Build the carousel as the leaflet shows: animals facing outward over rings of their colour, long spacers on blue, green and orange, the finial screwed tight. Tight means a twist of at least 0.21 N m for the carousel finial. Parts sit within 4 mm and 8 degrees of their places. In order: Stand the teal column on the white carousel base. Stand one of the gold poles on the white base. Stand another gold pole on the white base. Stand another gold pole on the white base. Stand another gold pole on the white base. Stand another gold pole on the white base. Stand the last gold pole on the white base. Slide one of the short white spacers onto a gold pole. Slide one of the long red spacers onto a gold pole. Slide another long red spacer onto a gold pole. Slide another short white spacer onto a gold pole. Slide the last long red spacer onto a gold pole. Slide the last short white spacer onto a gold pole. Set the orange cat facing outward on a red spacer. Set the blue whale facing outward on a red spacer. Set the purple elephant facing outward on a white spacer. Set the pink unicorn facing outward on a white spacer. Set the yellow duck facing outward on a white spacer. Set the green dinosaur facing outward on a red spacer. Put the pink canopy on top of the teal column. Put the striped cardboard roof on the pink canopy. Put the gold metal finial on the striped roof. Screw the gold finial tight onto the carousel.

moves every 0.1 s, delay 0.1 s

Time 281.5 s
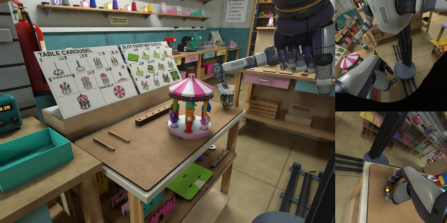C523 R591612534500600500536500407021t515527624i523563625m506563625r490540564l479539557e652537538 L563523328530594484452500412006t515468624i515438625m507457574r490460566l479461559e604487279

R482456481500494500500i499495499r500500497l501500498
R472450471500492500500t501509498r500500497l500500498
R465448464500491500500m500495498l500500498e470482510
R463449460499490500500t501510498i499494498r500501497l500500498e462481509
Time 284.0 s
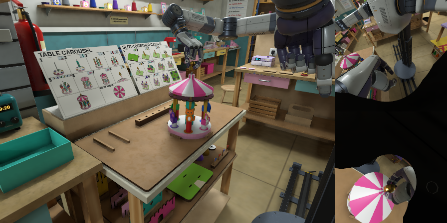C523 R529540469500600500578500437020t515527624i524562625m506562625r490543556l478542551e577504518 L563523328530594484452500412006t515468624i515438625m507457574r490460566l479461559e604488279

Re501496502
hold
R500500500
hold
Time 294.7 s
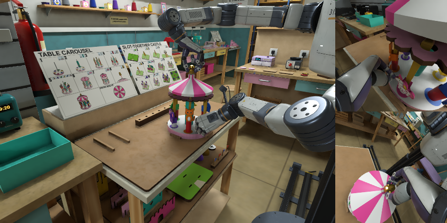C523 R529544469500600500600500503019t514526624i524560625m506560625r490540561l479539556e570488508 L536607448479581554594501535000t509450621i519455623m506455563r490457556l478458551e583551351

R498500501499548500500
R498500501499557500500t503522493i498487495m500490495r500501497l500501498
R498501501500562500500t504525492i497485495m500488494l500501498e530502539
R498500501499563500500t504528490i497484494m500486493
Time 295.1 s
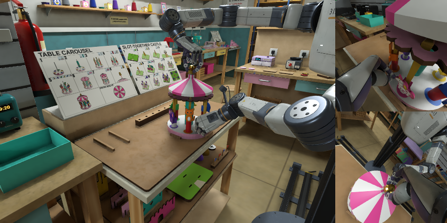C523 R528544469499600500586501449019t514526624i524560625m505560625r490540559l479540554e575490516 L536607448479581554594501535000t509450621i519455623m506455563r490457556l478458551e583551351

R499500501499562500500t505529489r499501499l500501498
R499500502499562500500i497483493r499501499e545496540
R499500502499562500500l500501499
R499500502499561500500 L500506499
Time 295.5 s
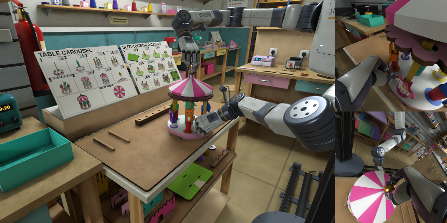C523 R528544469500600501521501402018t514527624i525560625m506560625r490541557l478541551e589490531 L536607448479581554594501535000t509450621i519455623m506455563r490457556l478458551e583551351

R499500501499554500500t505528490r500502499
R499500501499548501500e524490513
R499500500500539501500
R500500500500528501500
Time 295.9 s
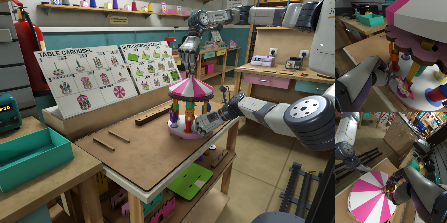C523 R528544469500600500450500413018t514527624i525560625m506560625r490543556l478542551e602487540 L536607448479581554594501535000t509450621i519455623m506455563r490457556l478458551e583551351

R500500500500518500500
R499500500500514500500
R499500500500514500500
R499500500500514500500t505522493i496487495m499490495
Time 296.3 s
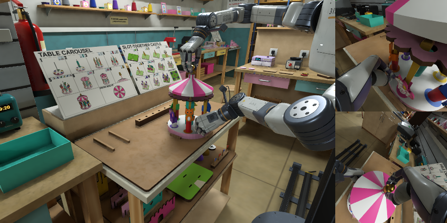C523 R528544469500600500426500432018t514527624i525560625m506560625r490543556l478542551e605485541 L536607448479581554594501535000t509450621i519455623m506455563r490457556l478458551e583551351

R500500500500514500500t505520494i497488495m499491496
R499500500500513500500t505522493i497487495m499490495
R499501500500513500500t504520494m500491496
R499501500500514499500t504523493i497486495m500489496
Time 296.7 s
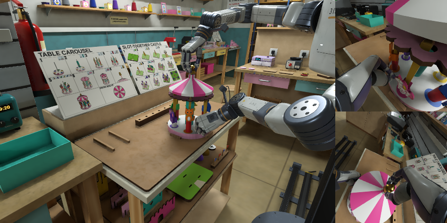C523 R528544469499600500415499447019t515527624i524560625m505559625r490543556l478542551e605484541 L536607448479581554594501535000t509450621i519455623m506455563r490457556l478458551e583551351

R499500499500515499500t504527491i497484494m500488495e497503499
R499500499500516500500t504521494i497487495m500491496
R499501499500516500500t504524492i497486495m500490495e495508498
R499501499500516500500t505527491i497485494m500489494
